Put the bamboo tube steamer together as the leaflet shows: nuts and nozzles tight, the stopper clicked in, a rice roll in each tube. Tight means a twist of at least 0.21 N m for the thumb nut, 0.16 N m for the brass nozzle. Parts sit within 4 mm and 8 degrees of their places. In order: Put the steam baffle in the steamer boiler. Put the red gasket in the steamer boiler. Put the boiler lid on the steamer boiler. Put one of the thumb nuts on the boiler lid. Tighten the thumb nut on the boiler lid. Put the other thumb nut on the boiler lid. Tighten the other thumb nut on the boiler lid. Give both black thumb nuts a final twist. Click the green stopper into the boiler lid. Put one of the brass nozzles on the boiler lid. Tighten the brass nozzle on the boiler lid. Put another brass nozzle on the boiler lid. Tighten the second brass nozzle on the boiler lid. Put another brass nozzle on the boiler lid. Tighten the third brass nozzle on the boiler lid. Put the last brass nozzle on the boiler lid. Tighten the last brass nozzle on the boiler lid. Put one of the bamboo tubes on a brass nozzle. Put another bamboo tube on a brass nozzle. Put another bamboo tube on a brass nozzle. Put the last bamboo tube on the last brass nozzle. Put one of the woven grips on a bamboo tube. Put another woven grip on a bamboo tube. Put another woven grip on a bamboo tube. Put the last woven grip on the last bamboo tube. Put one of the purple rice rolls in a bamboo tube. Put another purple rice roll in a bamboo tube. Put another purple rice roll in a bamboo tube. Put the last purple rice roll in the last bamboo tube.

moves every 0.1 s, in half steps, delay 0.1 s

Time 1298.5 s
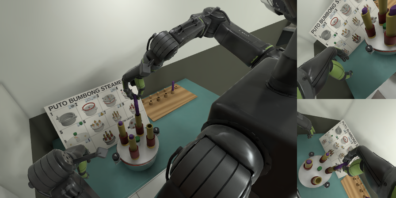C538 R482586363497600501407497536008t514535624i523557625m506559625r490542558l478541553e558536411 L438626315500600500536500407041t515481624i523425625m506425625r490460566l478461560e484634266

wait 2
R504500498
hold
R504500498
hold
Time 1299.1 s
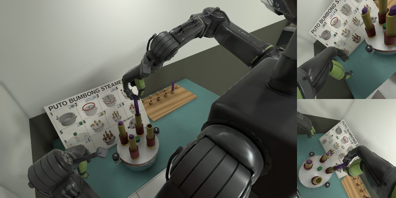C538 R482587363497600501407497536008t514535624i523557625m506559625r490542558l478541553e558536411 L438626315500600500536500407041t515481624i523425625m506425625r490460566l478461560e484634266

R502500500
R502502500
hold
R504500500
R504500500
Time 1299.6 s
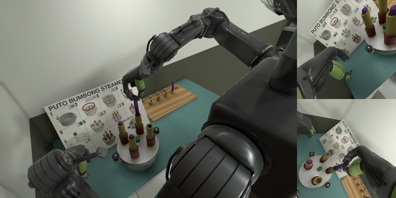C538 R482587363497600501407497536008t514535624i523557625m506559625r490542558l478541553e558537411 L438626315500600500536500407041t515481624i523425625m506425625r490460566l478461560e484634266

R504500500
R504500500
R504502500t499504499e500496498
hold
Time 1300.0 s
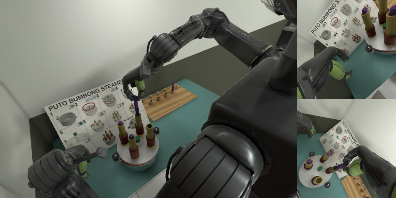C538 R482588363497600501407497536008t514535624i523557625m506559625r490542558l478541553e558537411 L438626315500600500536500407041t515481624i523425625m506425625r490460566l478461560e484634266

R502500500
R504502500
R504506500
R504506502
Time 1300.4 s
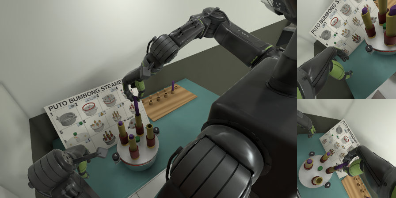C538 R482589363497600501407497536008t513535624i523557625m506559625r490542558l478541553e558537411 L438626315500600500536500407041t515481624i523425625m506425625r490460566l478461560e484634266

R502508500
R502510500
R504510500
R504510500
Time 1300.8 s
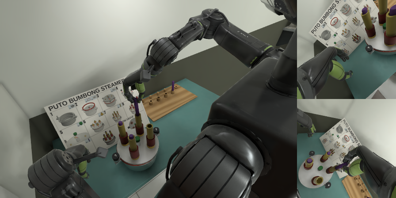C538 R482591363497600501407497536008t513535624i523557625m506559625r490542558l478541553e558538411 L438626315500600500536500407041t515481624i523425625m506425625r490460566l478461560e484634266

R504510500
R504510500
R502510500
R502510500
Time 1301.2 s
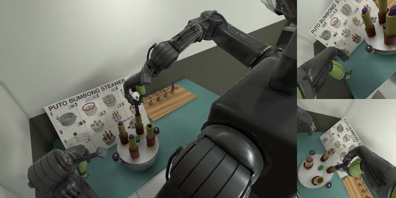C538 R482593363497600501407497536008t513535624i523557625m506559625r490542558l478541553e557539412 L438626315500600500536500407041t515481624i523425625m506425625r490460566l478461560e484634266

R504508500
R504508500
R502508502
R502508502
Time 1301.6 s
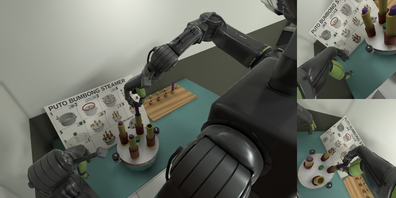C538 R482596363497600501407497536008t513535624i523557625m506559625r490542558l478541553e557541412 L438626315500600500536500407041t515481624i523425625m506425625r490460566l478461560e484634266

R502508500
R504508500
R504510500
R504510500
